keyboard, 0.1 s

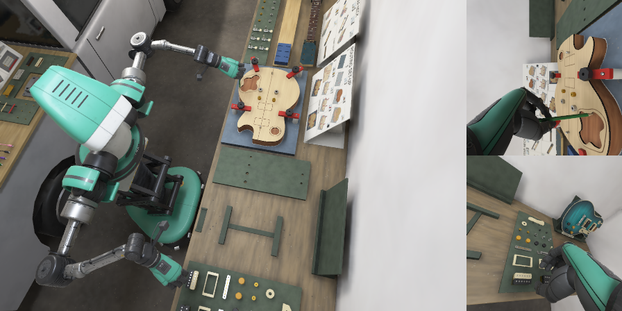R -280 1096 83, 0 100 1, 79 1 -61, 28, tips 15 25 124, 21 68 125, 4 69 125, -12 69 122, -27 71 109. L -45 1102 956, 56 70 44, -67 8 74, 0, tips 18 -35 125, 22 -48 122, 6 -38 64, -9 -32 93, -18 -32 77. Base. Camera 1303, -7 90 43, 100 8 0

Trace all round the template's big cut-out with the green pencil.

L> d2 f4 w10 thumb 1 -4 -2 index -1 -2 0 middle 0 -2 0 ring 0 0 -2 little -1 0 -1
